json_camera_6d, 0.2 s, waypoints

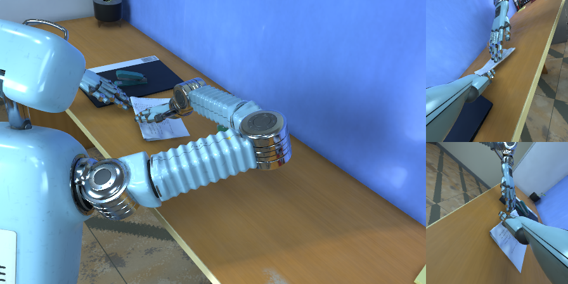R -153 -7 1237, 4 89 46, -58 -35 73, 54, tips 57 140 60, 29 204 87, 4 217 92, -20 206 88, -44 176 76. L -397 -111 1367, -26 79 55, -96 -15 -23, 53, tips 57 -140 60, 29 -202 92, 5 -218 91, -20 -207 87, -45 -176 76. Camera 750, 9 -81 -58
{"right": {"position": [-0.153, -0.007, 1.237], "rotation": [-0.813, 0.292, -0.504, -0.581, -0.352, 0.734], "gripper": 0.054, "thumb": [0.057, 0.140, 0.060], "index": [0.029, 0.204, 0.087], "middle": [0.004, 0.217, 0.092], "ring": [-0.020, 0.206, 0.088], "little": [-0.044, 0.176, 0.076]}, "left": {"position": [-0.397, -0.111, 1.367], "rotation": [0.096, 0.588, -0.803, -0.961, -0.155, -0.229], "gripper": 0.053, "thumb": [0.057, -0.140, 0.060], "index": [0.029, -0.202, 0.092], "middle": [0.005, -0.218, 0.091], "ring": [-0.020, -0.207, 0.087], "little": [-0.045, -0.176, 0.076]}}

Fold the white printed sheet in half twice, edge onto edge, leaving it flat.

{"right": {"position": [-0.142, -0.009, 1.237], "rotation": [-0.687, 0.179, -0.704, -0.718, -0.315, 0.620], "gripper": 0.053, "thumb": [0.057, 0.141, 0.060], "index": [0.029, 0.204, 0.087], "middle": [0.005, 0.218, 0.091], "ring": [-0.020, 0.206, 0.088], "little": [-0.045, 0.176, 0.077]}, "left": {"position": [-0.397, -0.111, 1.367], "rotation": [0.096, 0.588, -0.803, -0.961, -0.155, -0.229], "gripper": 0.053, "thumb": [0.057, -0.140, 0.060], "index": [0.029, -0.204, 0.087], "middle": [0.005, -0.218, 0.091], "ring": [-0.020, -0.206, 0.088], "little": [-0.045, -0.176, 0.076]}}
